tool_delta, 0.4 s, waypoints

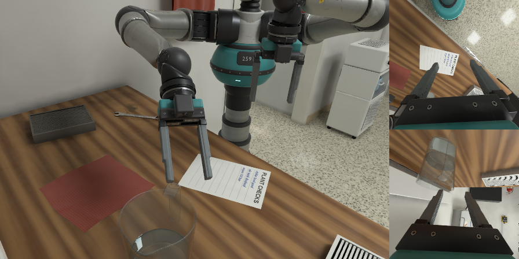R -1 317 391, 15 58 -80, 97 6 23, 55. L 197 286 656, 0 100 0, 100 0 -4, 80. Camera 1390, 1 51 86, 100 -3 0

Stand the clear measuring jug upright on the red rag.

R503496593 L500500500
